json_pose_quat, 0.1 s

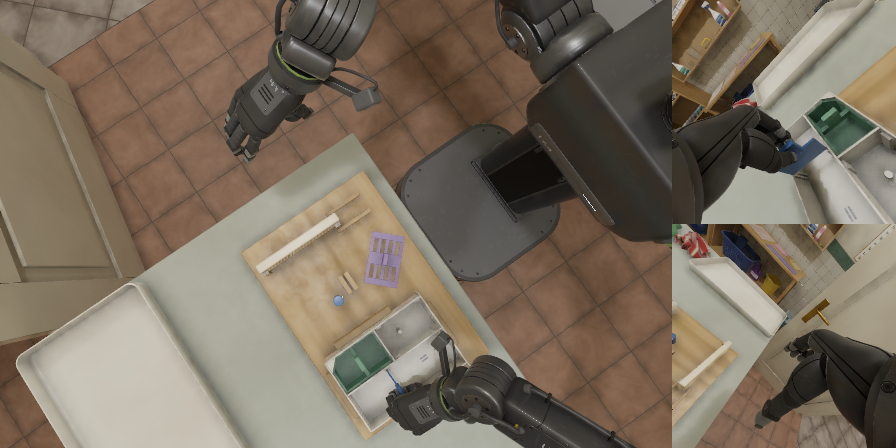R 479 -280 356, 0 0 -100, 100 0 0, 81, tips 13 -10 103, 18 89 104, 3 90 105, -11 90 102, -24 88 86. L 543 150 127, 3 2 -100, -100 0 -3, 4, tips 13 -31 104, 20 -48 105, 6 -47 105, -8 -36 47, -18 -35 43. Base. Camera 517 -92 963, -6 -7 -100, -82 57 0
{"right": {"position": [0.479, -0.280, 0.356], "rotation": [0.001, -0.707, -0.707, 0.000], "gripper": 0.081, "thumb": [0.013, -0.010, 0.103], "index": [0.018, 0.089, 0.104], "middle": [0.003, 0.090, 0.105], "ring": [-0.011, 0.090, 0.102], "little": [-0.024, 0.088, 0.086]}, "left": {"position": [0.543, 0.150, 0.127], "rotation": [0.017, -0.705, 0.709, -0.005], "gripper": 0.004, "thumb": [0.013, -0.031, 0.104], "index": [0.020, -0.048, 0.105], "middle": [0.006, -0.047, 0.105], "ring": [-0.008, -0.036, 0.047], "little": [-0.018, -0.035, 0.043]}, "base": [0.000, 0.000, 0.000]}

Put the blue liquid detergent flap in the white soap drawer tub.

{"left": {"position": [0.543, 0.150, 0.124], "gripper": 0.000, "thumb": [0.015, -0.043, 0.100], "index": [0.019, -0.042, 0.103], "middle": [0.005, -0.042, 0.103]}}
